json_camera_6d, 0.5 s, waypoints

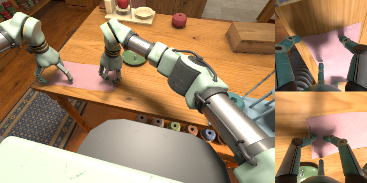R -127 -68 660, -20 53 82, -74 -63 22, 70, tips 0 -22 149, 13 7 146, -80 46 141. L -372 -79 665, -1 57 82, -10 -82 57, 115, tips 0 63 147, 57 -34 144, -58 -34 144. Camera 1332, 0 -56 -83
{"right": {"position": [-0.127, -0.068, 0.660], "rotation": [-0.635, 0.566, -0.526, -0.745, -0.629, 0.223], "gripper": 0.070, "thumb": [0.000, -0.022, 0.149], "index": [0.013, 0.007, 0.146], "middle": [-0.080, 0.046, 0.141]}, "left": {"position": [-0.372, -0.079, 0.665], "rotation": [-0.995, 0.076, -0.059, -0.096, -0.819, 0.565], "gripper": 0.115, "thumb": [0.000, 0.063, 0.147], "index": [0.057, -0.034, 0.144], "middle": [-0.058, -0.034, 0.144]}}

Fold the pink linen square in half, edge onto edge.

{"right": {"position": [-0.094, -0.099, 0.615], "rotation": [-0.635, 0.566, -0.526, -0.745, -0.630, 0.220], "gripper": 0.072, "thumb": [0.000, -0.024, 0.150], "index": [0.013, 0.008, 0.146], "middle": [-0.081, 0.047, 0.140]}, "left": {"position": [-0.379, -0.112, 0.614], "rotation": [-0.995, 0.075, -0.059, -0.095, -0.820, 0.564], "gripper": 0.101, "thumb": [0.000, 0.058, 0.147], "index": [0.051, -0.029, 0.147], "middle": [-0.051, -0.030, 0.146]}}
